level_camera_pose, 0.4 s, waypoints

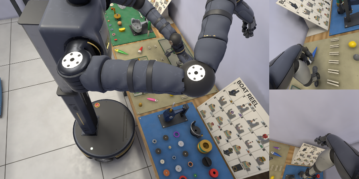R 370 459 553, 0 100 0, 100 0 -1, 96, tips 15 -12 123, 21 106 124, 4 106 125, -13 107 122, -28 104 102. L 327 917 708, 3 100 -3, -78 4 62, 8, tips 18 -31 106, 18 -63 107, 6 -43 74, -10 -40 66, -21 -39 60. Base. Camera 1764, 2 85 53, 100 -3 0
R592615388500600500600500499096t500500500i500500500m500500500r500500500l500500500 L582729427503600497422504562008t500500500i500500500m500500500r500500500l500500500 B500500500

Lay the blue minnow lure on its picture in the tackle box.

R593615388500600500600500499096 L609731414504600500401504515008i500501500
